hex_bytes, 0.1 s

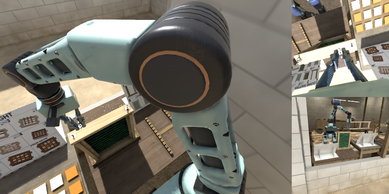R -263 488 231, 2 100 -2, -84 1 -54, 14. Base. Camera 948, 1 79 61, 100 -1 0

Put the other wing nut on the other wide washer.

7BD8E37DC8137D77ECFFF800800800
